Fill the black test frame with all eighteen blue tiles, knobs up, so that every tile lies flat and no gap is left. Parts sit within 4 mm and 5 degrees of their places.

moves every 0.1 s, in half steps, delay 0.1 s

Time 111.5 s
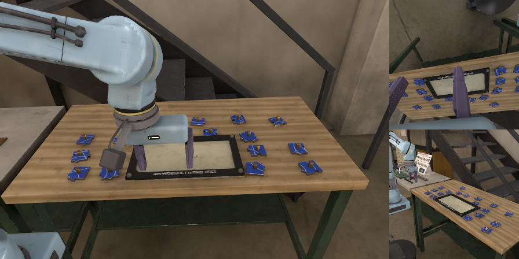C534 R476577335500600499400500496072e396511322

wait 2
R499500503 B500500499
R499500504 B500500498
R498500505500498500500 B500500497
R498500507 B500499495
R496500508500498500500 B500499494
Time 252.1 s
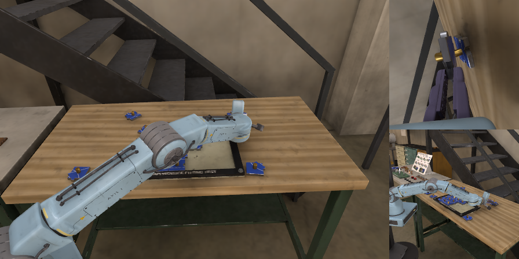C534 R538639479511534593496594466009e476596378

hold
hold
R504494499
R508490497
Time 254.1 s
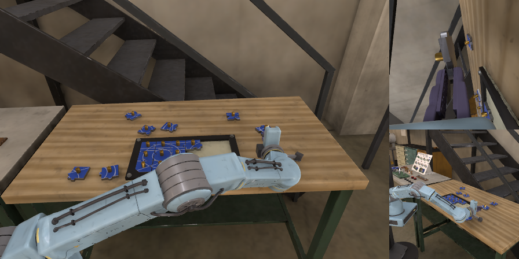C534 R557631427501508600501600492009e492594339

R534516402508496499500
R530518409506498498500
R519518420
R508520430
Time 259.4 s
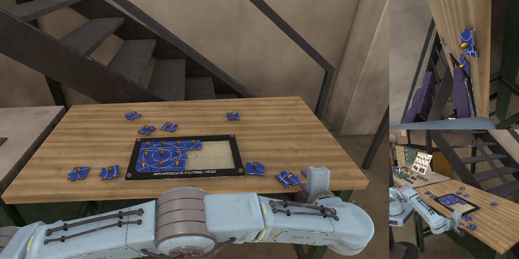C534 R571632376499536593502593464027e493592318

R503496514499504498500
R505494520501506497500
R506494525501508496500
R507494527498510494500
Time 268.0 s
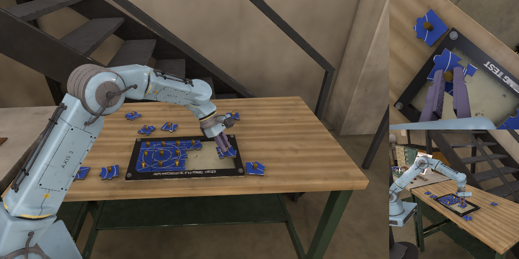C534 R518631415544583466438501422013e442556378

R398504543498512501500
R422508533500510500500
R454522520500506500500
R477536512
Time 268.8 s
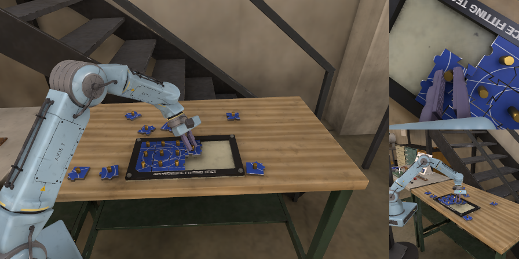C534 R493639425541583461430501428013e432557386

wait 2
R500498500
R503496497500502500500
R504496494
R502502495
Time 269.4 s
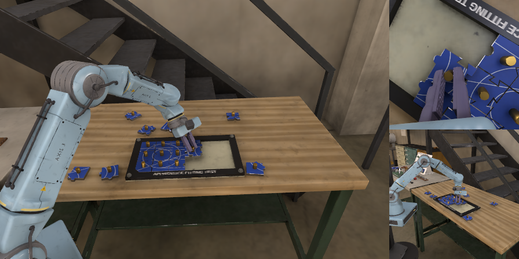C534 R493639425541583461430501429013e432557386

R499508498
R500508500
R500508500
R500508500
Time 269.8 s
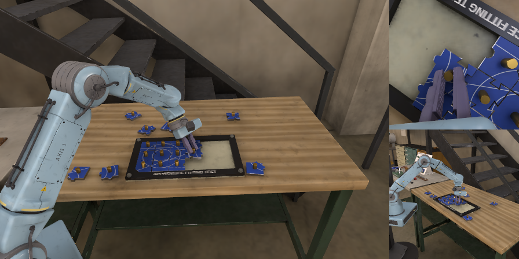C534 R494641424541583461430501429013e432558386

R498508501
R498504501
hold
R500502500
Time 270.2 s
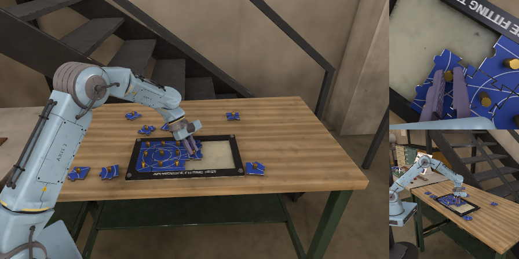C534 R494642424541582460430500429013e433558387

hold
R500498500500500500500
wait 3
R500500500500500500514
R500500500500500500508
hold
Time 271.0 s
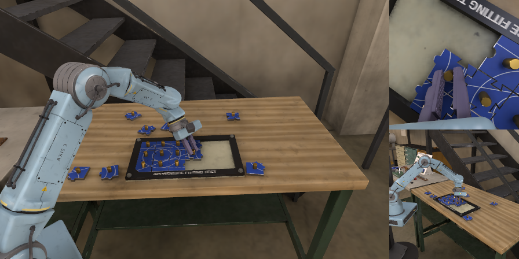C534 R494642424540582460430500429017e433558387

hold
R500500500500500500509
R499492498
R497480497
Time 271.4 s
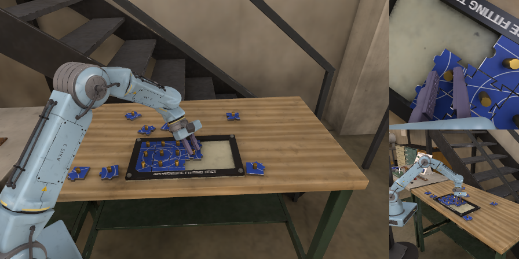C534 R493642424540582460430500429026e433558387

R497468497
R496462501502502499500
R491470510503504501500
R480482522504504505500
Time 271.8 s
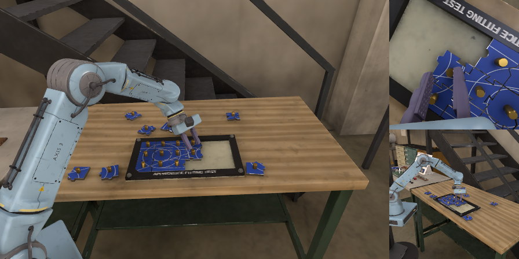C534 R492634425540583461429501430030e431555384

R460494543510508509500
R441498562515512514500
R426500580518516517500
R420500587521518518500
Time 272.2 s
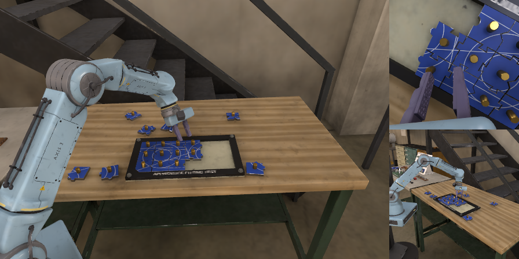C534 R480633437529590467423501436030e429557388

R416502590521518518500
R418500589522518516500
R415500592525520517500
R416500590525518517500
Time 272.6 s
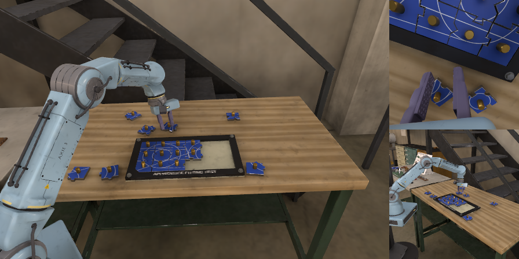C534 R461634457513597481415501448030e427562394

R418500589524518515500
R415500592526518514500
R418500589525518512500
R420500588525518512500
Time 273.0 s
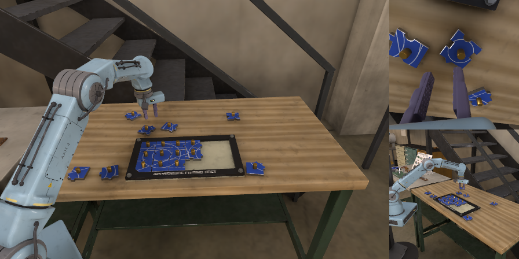C534 R443634477501600498408500460030e423568400

R419504591527520510500
R421510586526518508500
R431518576524516509500
R449524560519512506500
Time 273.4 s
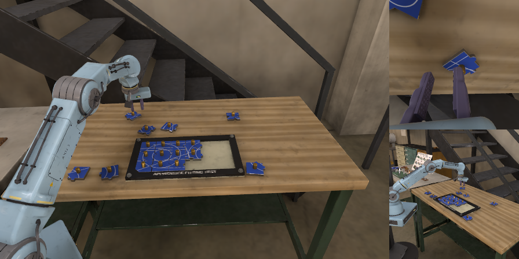C534 R426636496495598517404500472030e416576407

R469522538513508502500
R483518518507504502500
R494510506
hold
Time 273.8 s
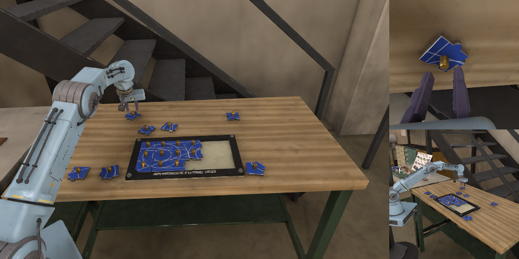C534 R421640501494597523403500476030e414578409

hold
hold
R506508498
R508514497
R508520499
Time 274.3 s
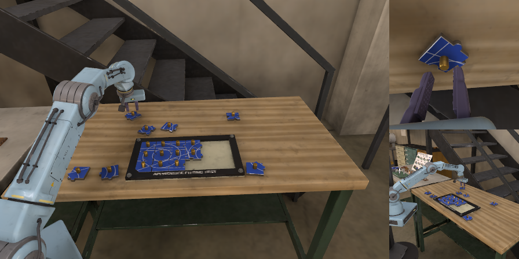C534 R421640501494597523403500476030e415579409

R504520501
R504518501
R504512501502500499470
hold
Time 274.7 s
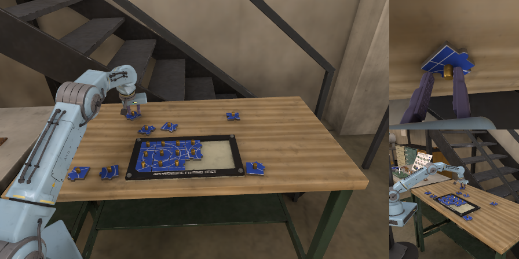C534 R423644501494597523403500476030e416580409

hold
hold
hold
hold
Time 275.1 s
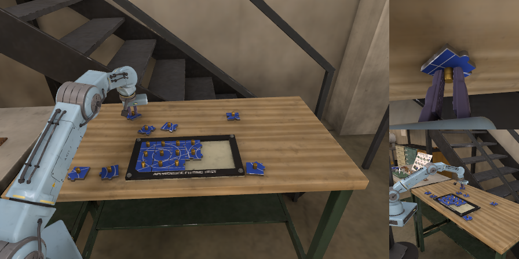C534 R423645501494597524403500476013e416580409

R501498502
R501488502
R502472499
R505454490500502500500
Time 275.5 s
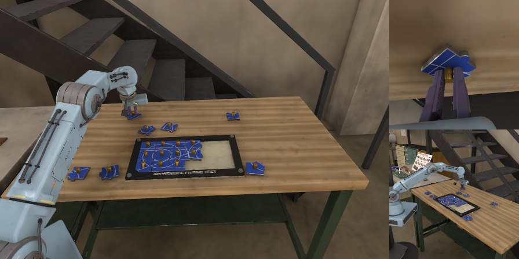C534 R423645501494597524403500476013e416580409

R513444481500506500500
R529450461500510500500
R548464442500514500500
R561480424498520501500
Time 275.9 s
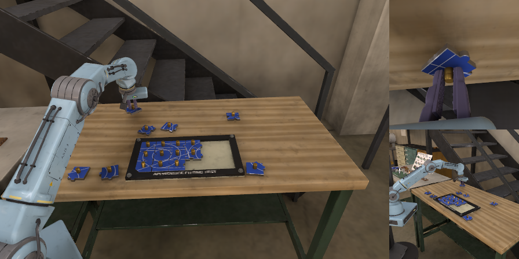C534 R426634497495597524402500480013e417572404

R569492411497522499500
R573498405499524498500
R573498405500524500500
R574498407498524501500
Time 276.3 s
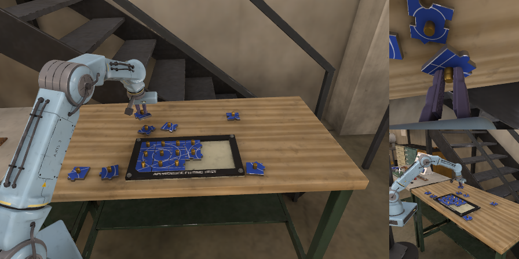C534 R441632478499597524400500496013e422557391

R575498405497524499500
R575498405499524498500
R574498407500524500500
R572500408500524500500
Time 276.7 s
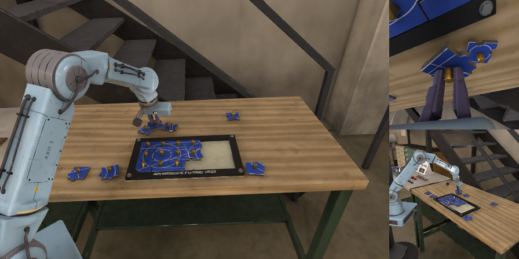C534 R458632457504597524401501515013e426548377

R574500407500522500500
R574498407498524501500
R576498407497524499500
R573498410499522498500
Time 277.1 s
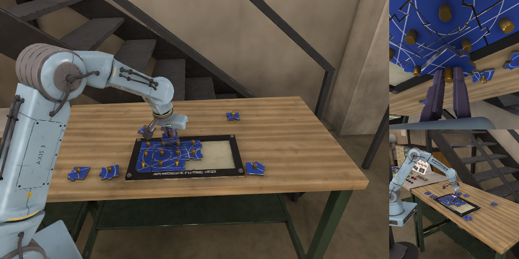C534 R475632437508597522406500533013e430543367

R571498410500522500500
R560502422500520500500
R546506442500516500500
R526516466
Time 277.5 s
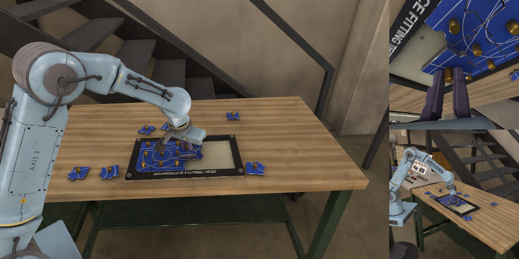C534 R491633416512597521413500549013e434540358

R514524485500504500500
R505526496
R499522498
hold
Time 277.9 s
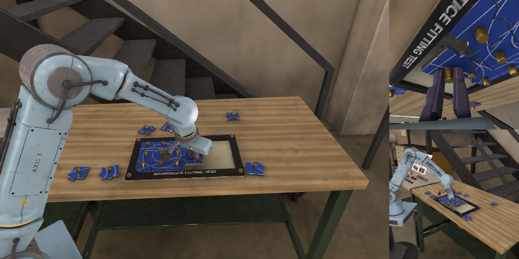C534 R494638413512597520414500552013e437542358

hold
R501498502
hold
hold
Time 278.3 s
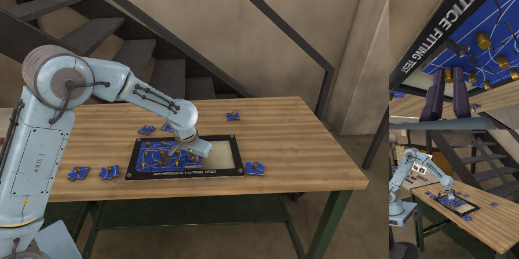C534 R493639413512597520414500552013e437542359

hold
R498502501
R498506501
R498508501
R500508500
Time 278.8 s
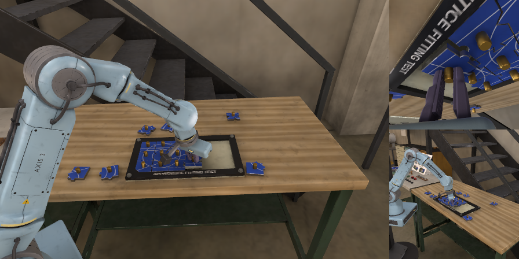C534 R493640413513597520414500552013e437542359

R500508500
R499508498
R499510498
R500514500
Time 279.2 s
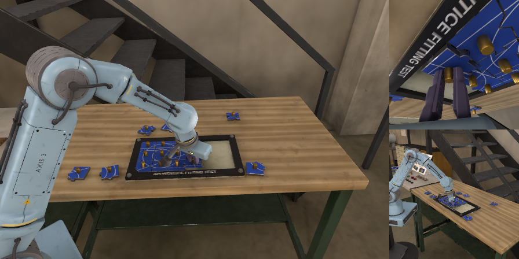C534 R493642413513597521414500552013e438543359

R499510498
R499504498
hold
hold
R500498500500500500500
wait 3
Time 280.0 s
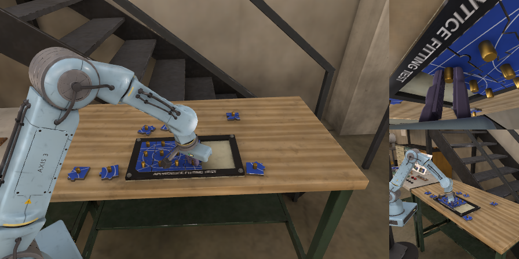C534 R493643413513597520414501552013e439543360

R500500500500500500514
R500500500500500500508
hold
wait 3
R500496500500500500509
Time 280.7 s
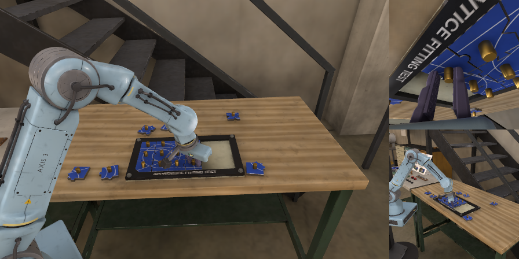C534 R493643413513597520414501552021e439543360

R498488501
R496476501
R496464501498498501500
R491462499498496501500
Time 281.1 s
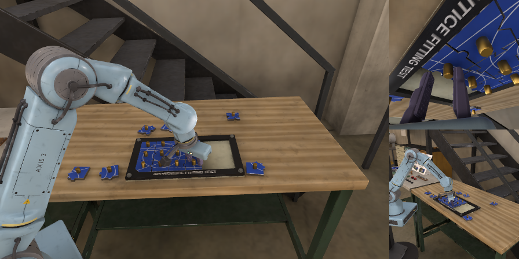C534 R493640413513597520414501551030e436542359

R476476498498490501500
R452490495497482503500
R420496494493468504500
R393498490491458503500
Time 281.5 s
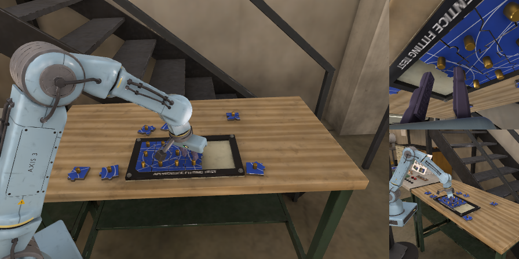C534 R487635413510598519410500545030e433539356

R375500488488450502500
R362500486486446503500
R362500486486446503500
R364502485485444501500
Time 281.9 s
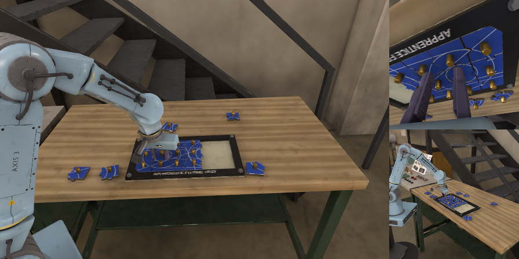C534 R457635410501599512400501505030e420533350

R366508486487446498500
R377514487489450498500
R401520489491460499500
R428520493494472500500
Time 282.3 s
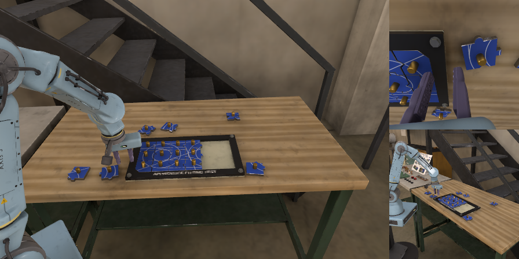C534 R430637407500600503406501466030e411531348

R458518495496484499500
R480512498498492501500
R494506500
R500502500500500500500
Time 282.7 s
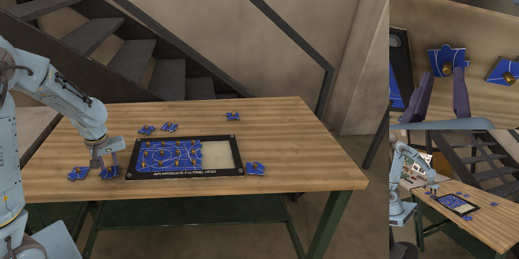C534 R422640406500600500410500456030e410531350

hold
hold
R501504504
R502510506
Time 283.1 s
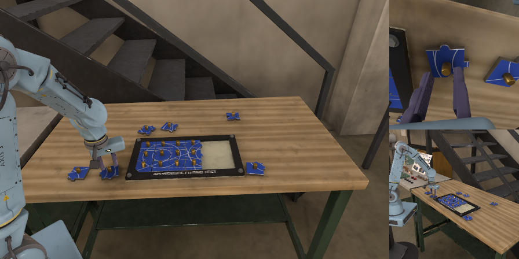C534 R422641406500600500410500456030e411531350

R504516505
R505520502
R505516502
R504510501500500500470
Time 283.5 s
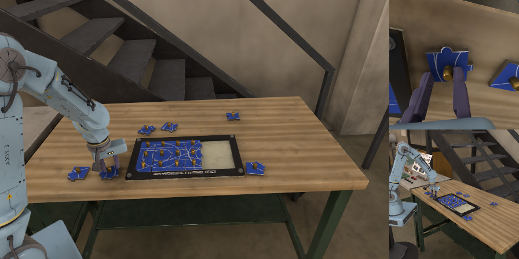C534 R422644407500600500410500456030e412532353

R503504501
hold
hold
hold
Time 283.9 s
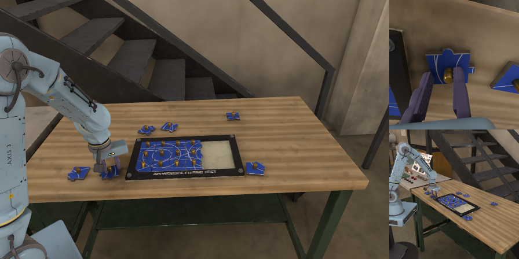C534 R423645407500600500410500456030e413533354

hold
hold
hold
hold
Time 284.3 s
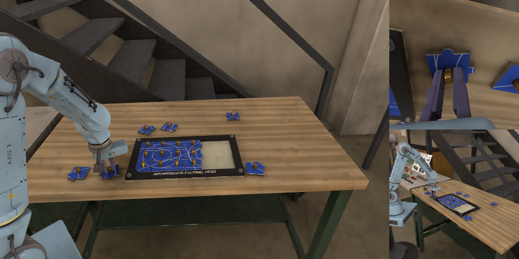C534 R423645407500600500410500456013e413533354

hold
hold
R500488500
R502472499
R509456501500506500500
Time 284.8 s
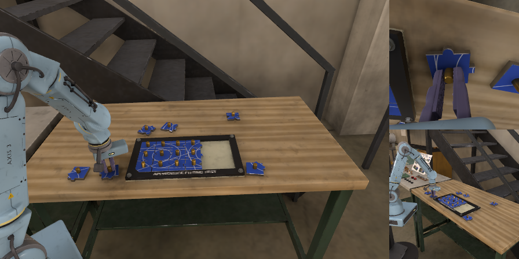C534 R423644407500600500410500456013e413532353

R522446503500514500500
R546454505500528500500
R572466507500546500500
R596482510500558500500
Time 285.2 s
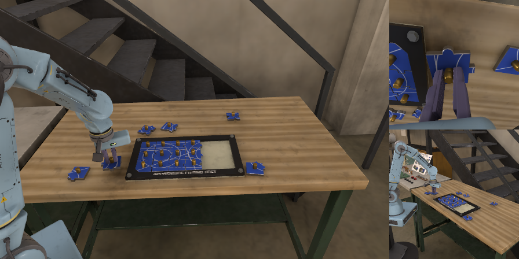C534 R430634408500600500404500471013e412531348

R611494511500566500500
R618500511500572500500
R618500511499572498500
R616498511499570498500
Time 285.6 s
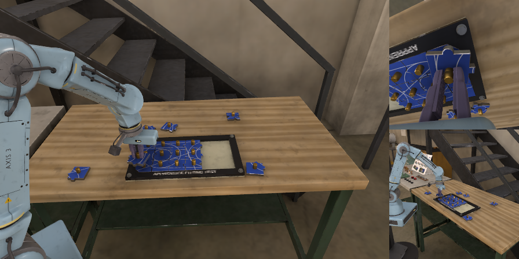C534 R452632410500600500401500516013e419533352

R620498512500572500500
R622500511500574500500
R618500511500570500500
R617500509500568500500
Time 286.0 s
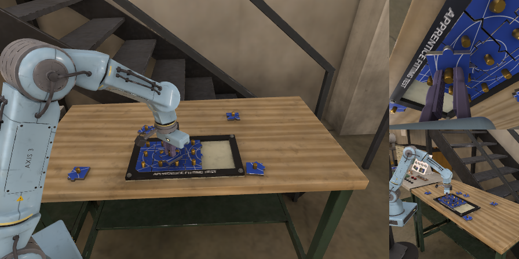C534 R481632413500600499429501571013e433542363

R615500507500568500500
R595502506500558500500
R573506505500544500500
R546520504500526500500
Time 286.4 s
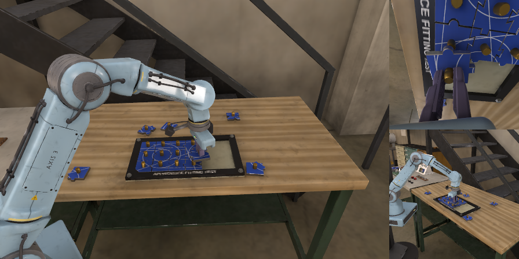C534 R502632414500600499465501594013e442550369

R523530500499514498500
R506530500
R500522500500500500500
R500512500
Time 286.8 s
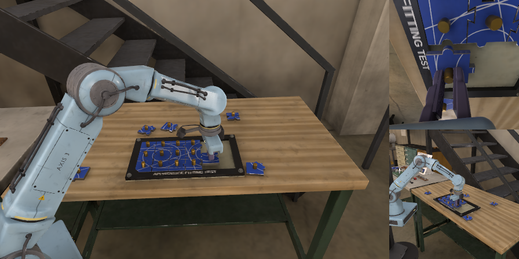C534 R508638415501600499478502598013e446555372

hold
hold
hold
R497498499
R497500497
